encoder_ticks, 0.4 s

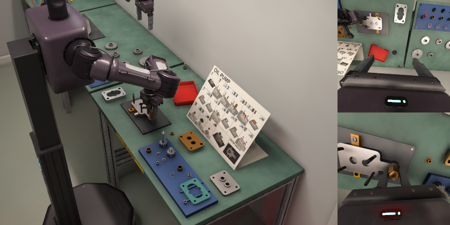R joints 68 28 -99 98 -74 -21 139, 394 -81 49, 0 0 -100, 32 -95 0, 30. L joints 139 29 -130 97 -73 40 149, 503 184 392, 0 0 -100, 0 100 0, 110. Torso joints 893. Base. Camera -247 -1406 1256, 37 68 -63, 87 -49 0
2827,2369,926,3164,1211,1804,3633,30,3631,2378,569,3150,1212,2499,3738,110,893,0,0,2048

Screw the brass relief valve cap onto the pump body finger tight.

2810,2369,949,3161,1195,1787,3765,44,3631,2378,569,3150,1212,2499,3738,110,893,0,0,2048
